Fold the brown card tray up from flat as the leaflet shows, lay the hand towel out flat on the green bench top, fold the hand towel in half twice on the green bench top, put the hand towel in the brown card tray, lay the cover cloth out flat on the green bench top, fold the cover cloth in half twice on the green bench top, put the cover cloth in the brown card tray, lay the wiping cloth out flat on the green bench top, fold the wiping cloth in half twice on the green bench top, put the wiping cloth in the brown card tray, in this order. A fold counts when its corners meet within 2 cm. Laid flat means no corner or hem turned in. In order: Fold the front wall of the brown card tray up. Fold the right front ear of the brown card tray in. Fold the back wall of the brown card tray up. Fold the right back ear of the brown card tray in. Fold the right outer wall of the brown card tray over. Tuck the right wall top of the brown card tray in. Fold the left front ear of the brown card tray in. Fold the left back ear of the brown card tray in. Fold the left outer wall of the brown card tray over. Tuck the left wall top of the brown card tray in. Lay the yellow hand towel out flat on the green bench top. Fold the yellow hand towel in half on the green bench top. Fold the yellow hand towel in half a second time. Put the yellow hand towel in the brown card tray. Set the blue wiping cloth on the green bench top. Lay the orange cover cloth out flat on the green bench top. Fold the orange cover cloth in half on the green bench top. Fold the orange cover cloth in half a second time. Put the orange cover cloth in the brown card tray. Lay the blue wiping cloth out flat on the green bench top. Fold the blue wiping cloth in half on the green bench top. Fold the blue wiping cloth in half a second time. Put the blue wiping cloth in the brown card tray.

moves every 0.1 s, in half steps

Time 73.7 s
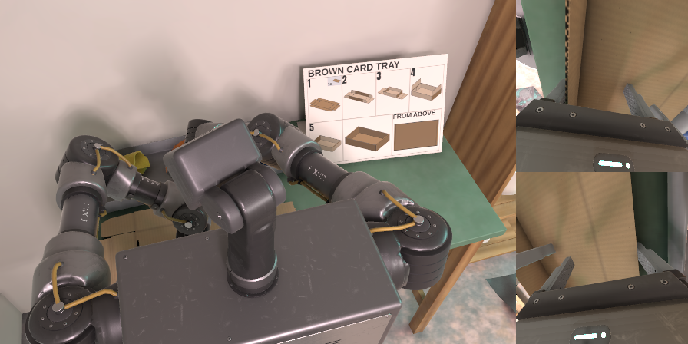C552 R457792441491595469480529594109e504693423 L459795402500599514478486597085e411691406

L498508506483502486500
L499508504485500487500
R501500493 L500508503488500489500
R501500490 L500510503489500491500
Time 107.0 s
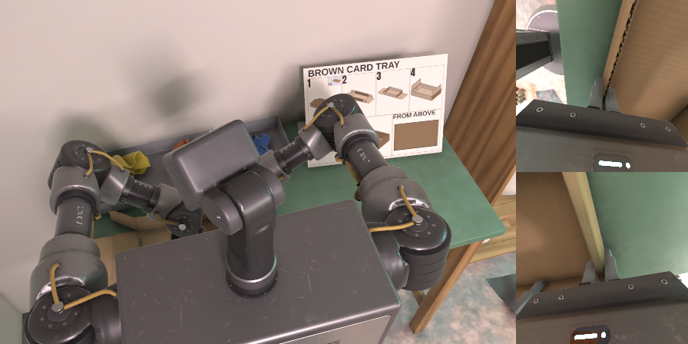C552 R493795411497600499599503517010e542696438 L457796392500600500483500599002e407693405

R500502500501500493500
R500504500501500490500
R499506502501500490500
R499508502501500493500
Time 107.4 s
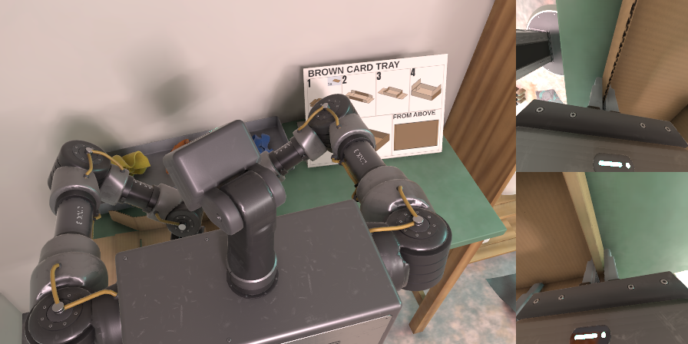C552 R494795411501600500599499517009e539696437 L457796392500600500483500599002e407693405

R499510502501500493500
hold
hold
hold
R499506502500500497507
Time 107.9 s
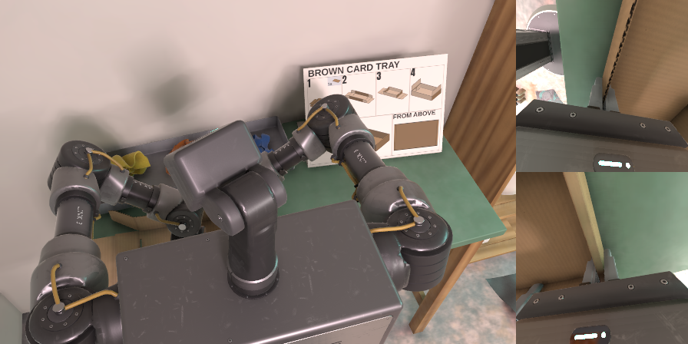C552 R494795411502600500599498517009e538696437 L457796392500600500483500599002e407693405

R499502502500500500514
R497500503500500503507
R497494500500500503507
R496492499
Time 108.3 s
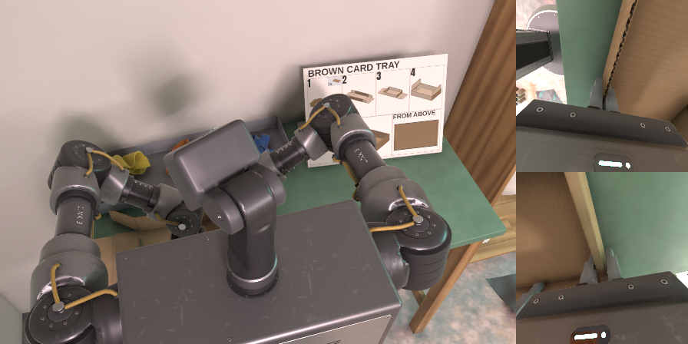C552 R493794411500600500599500517016e540696438 L457796392500600500483500599002e407693405

R491490498500500500524
R490486499
R490484499
R496488499
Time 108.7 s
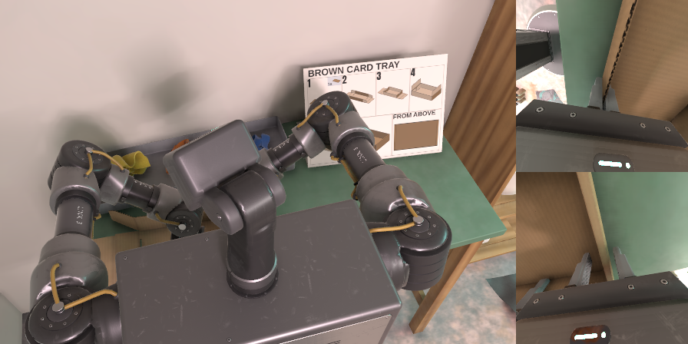C552 R492792411500600500599500517040e538694438 L457796392500600500483500599002e407693405

hold
hold
R499500502
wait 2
R499488502
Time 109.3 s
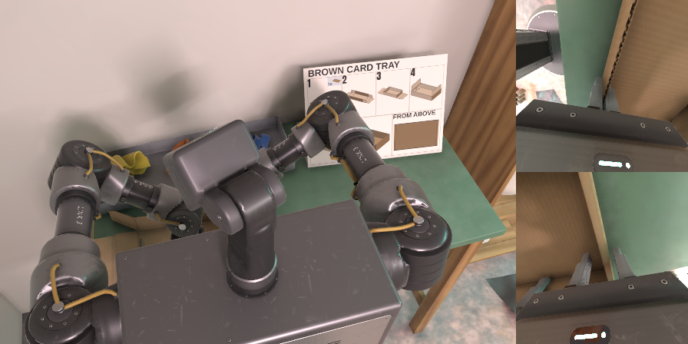C552 R492791411500600500599500517040e538693438 L457796392500600500483500599002e407693405

R499474502500500500503
R502458504
R505452510498500499482e505454510
R506448524
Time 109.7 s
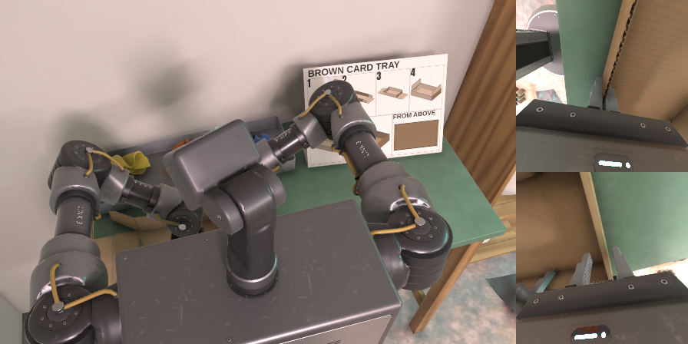C552 R492783412500600500599500517031e539688439 L457796392500600500483500599002e407693405

R503450540500500500469
R499468547
R496484550500500500490
R493500544
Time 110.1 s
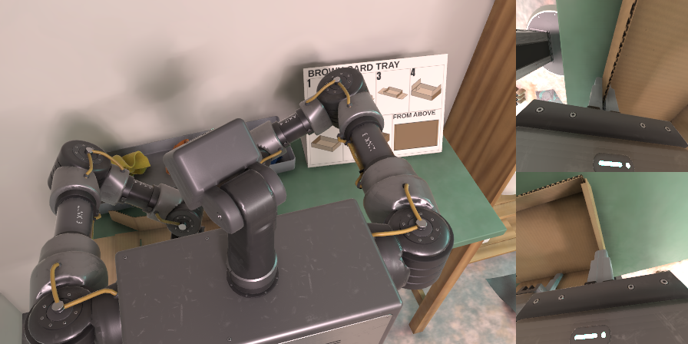C552 R492777421500600500599500517000e542680441 L457796392500600500483500599002e407693405

R494506537
R497514521
R499518510
R500518503
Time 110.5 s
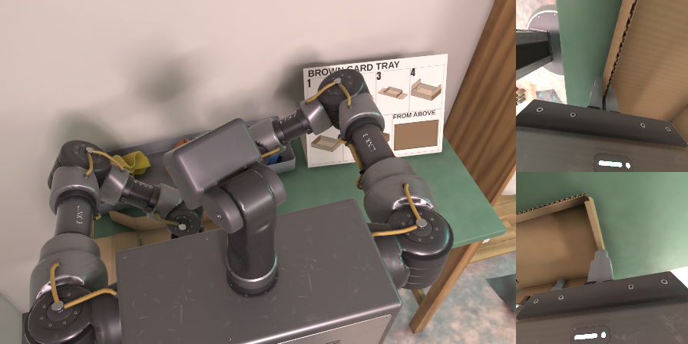C552 R492779425500600500599500517000e543681441 L457796392500600500483500599002e407693405

R500516500
R500512500
R499510502
R499508502
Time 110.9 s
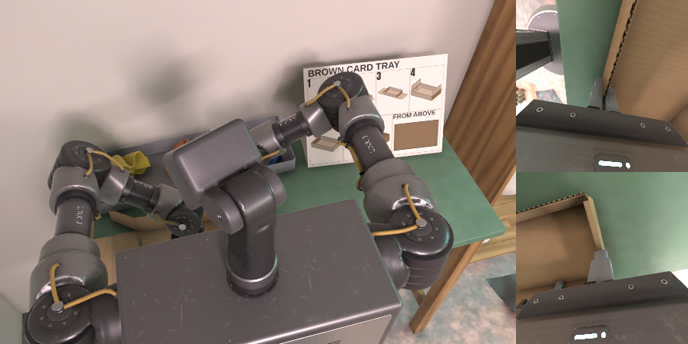C552 R492781425500600500599500517000e543683441 L457796392500600500483500599002e407693405

hold
hold
R499510502
R499512502
R499514502
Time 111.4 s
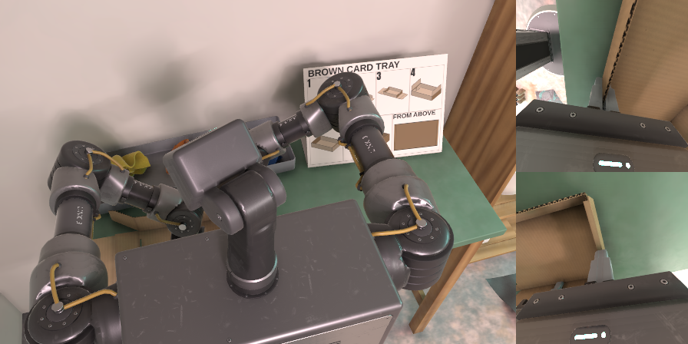C552 R492781425500600500599500517000e543683441 L457796392500600500483500599002e407693405

L497506500500500500515
R500510500 L497504500500500500507
R498504499500498500500 L497502500500500500524
R498496496500494500500 L497500500
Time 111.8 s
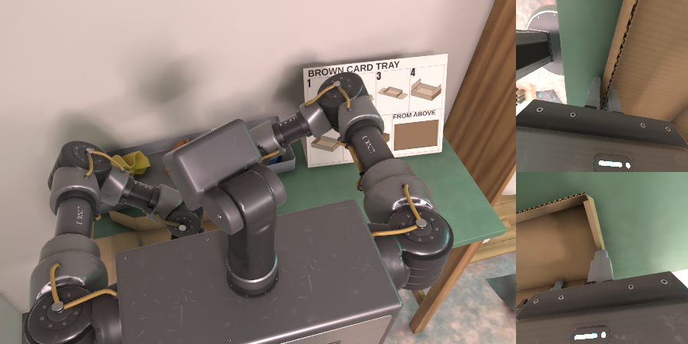C552 R492781425500600500599500517000e543683441 L457797391500600500483500599009e407693405

R498490493499490502514 L500490497500500500527
R499484489500486503507 L500474494e502476507
R498480487500486503508 L497456492500500500517
R498478487500484503500 L488438489
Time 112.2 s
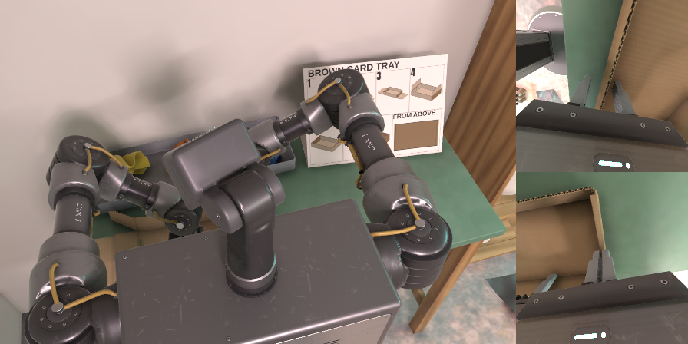C552 R491778423498600500597502525006e543681441 L456792391500600500483500599040e407689406

R495478488499482504504 L475428489500500500495
R495482485499480504500 L451430486
R493486483499478504500 L429438478499500502490
R492492482502476504500 L412460464e419458472
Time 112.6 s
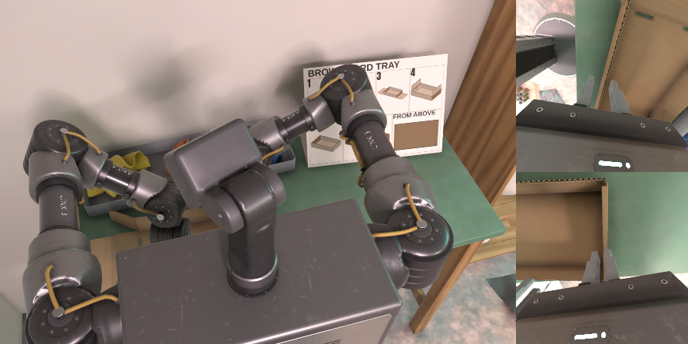C552 R490775420495600499592505538010e544679441 L448778388500600500483500599025e398677405

R490496481502474504506 L407482451500500500489
R489500480500472506500 L413498445
R487500478500468506504 L421502447500500500494
R487498475502466507500e490496499 L436500455e426514451
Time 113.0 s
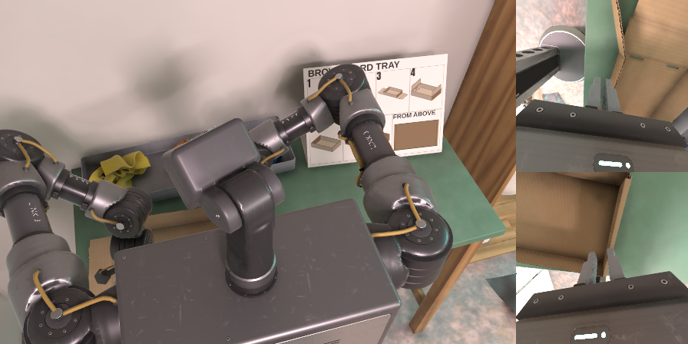C552 R488774416492600499583507556020e543679441 L430776378500600501483500599005e380676396

R485498474502466507504 L451498462
R484500476505464507500 L473498476
R481502473505462507504
R481502473505462507500
